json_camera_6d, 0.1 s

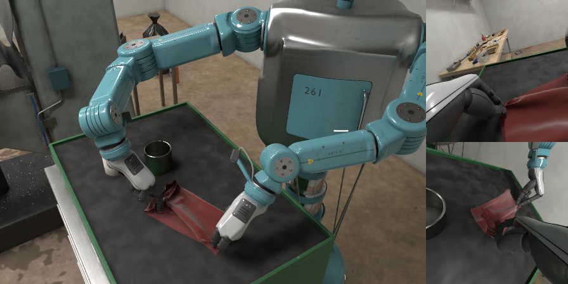R -183 131 914, -23 68 69, 82 52 -23, 0, tips 33 78 94, 29 109 122, 6 40 64. L 10 215 825, -31 65 69, 46 -53 71, 0, tips 17 -39 126, 19 -52 126, 7 -45 63. Camera 687, 0 -80 -61
{"right": {"position": [-0.183, 0.131, 0.914], "rotation": [0.515, -0.519, 0.682, 0.825, 0.517, -0.230], "gripper": 0.000, "thumb": [0.033, 0.078, 0.094], "index": [0.029, 0.109, 0.122], "middle": [0.006, 0.040, 0.064]}, "left": {"position": [0.010, 0.215, 0.825], "rotation": [-0.829, -0.542, 0.140, 0.465, -0.527, 0.712], "gripper": 0.000, "thumb": [0.017, -0.039, 0.126], "index": [0.019, -0.052, 0.126], "middle": [0.007, -0.045, 0.063]}}

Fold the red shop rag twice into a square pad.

{"right": {"position": [-0.189, 0.129, 0.915], "rotation": [0.515, -0.517, 0.684, 0.814, 0.544, -0.203], "gripper": 0.000, "thumb": [0.033, 0.078, 0.095], "index": [0.029, 0.108, 0.122], "middle": [0.005, 0.041, 0.064]}, "left": {"position": [0.011, 0.217, 0.826], "rotation": [-0.830, -0.540, 0.141, 0.464, -0.527, 0.712], "gripper": 0.000, "thumb": [0.016, -0.054, 0.121], "index": [0.019, -0.038, 0.121], "middle": [0.007, -0.045, 0.063]}}
